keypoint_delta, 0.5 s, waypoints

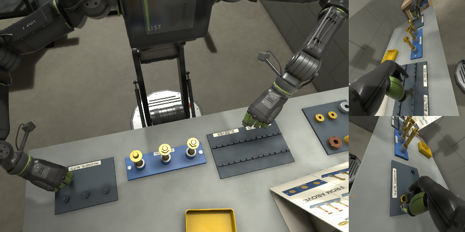R -356 763 172, 0 100 0, 96 0 -27, 10, tips 15 28 124, 15 62 125, 7 44 71, -10 40 63, -21 39 56. L 262 663 341, 0 100 0, 73 0 68, 19, tips 15 -23 124, 15 -71 125, 6 -43 74, -10 -40 65, -21 -39 60. Base. Camera 786, 1 88 47, 100 -1 0

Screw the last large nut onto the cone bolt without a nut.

R500490500509501498490501503t501507498i501493498m500500494r500500496l500501496 L500500500503500503497500497t500500500i500500500m500500500r500500500l500500500 B500500500
